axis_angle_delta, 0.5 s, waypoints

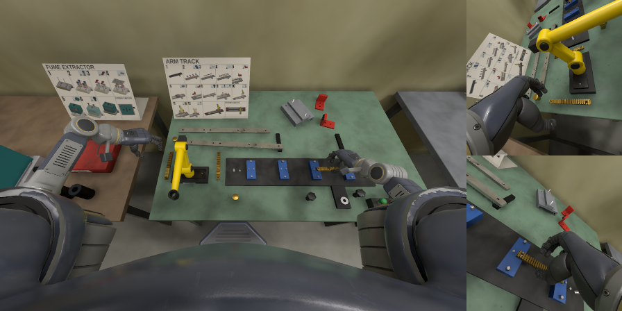R 401 -439 73, 4 5 -100, 100 1 4, 32, tips 14 23 124, 24 70 126, 6 70 125, -10 40 65, -21 39 59. L 443 350 133, 0 0 -100, -50 87 0, 62, tips 15 -8 124, 24 -85 125, 7 -85 125, -10 -40 66, -21 -39 59. Base. Head 0 62. Camera 96 -1 746, 47 0 -88, 0 -100 0

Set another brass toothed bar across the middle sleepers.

right position: 1.1 18.5 0.3; rotation: -0.04 0.00 1.00 32.5; gripper: 3.2; thumb: 0.0 0.0 0.0; index: 0.0 0.0 0.0; middle: 0.0 -0.1 0.0; ring: 0.0 0.0 0.0; little: 0.0 0.0 0.0
left position: 0.0 0.0 0.0; gripper: 6.2; thumb: 0.0 0.0 0.0; index: 0.0 0.0 0.0; middle: 0.0 0.0 0.0; ring: 0.0 0.0 0.0; little: 0.0 0.0 0.0
base: 0.0 0.0 0.0
head: 0.0 -0.1
